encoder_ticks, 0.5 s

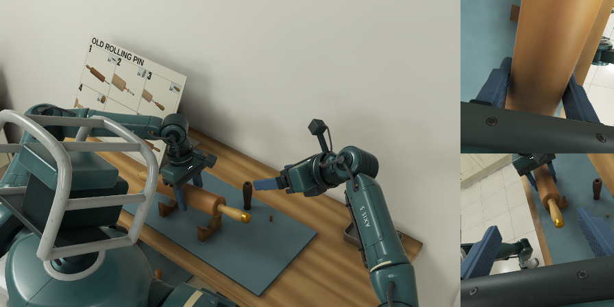R joints 126 68 -103 105 -34 65 147, 425 -177 1188, 13 81 -58, 95 -27 -18, 88. L joints 100 31 -99 93 -76 77 -38, 477 78 962, -2 -18 -98, -99 15 0, 54. Torso joints 369. Base. Camera -371 -533 1957, 67 39 -63, 50 -87 -1
3479,2819,876,3243,1663,2791,3715,88,3181,2396,923,3111,1187,2925,1615,54,369,0,0,2048

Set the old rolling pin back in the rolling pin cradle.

3481,2819,876,3243,1663,2792,3717,88,3203,2342,859,3090,1146,2949,1645,44,368,0,0,2048
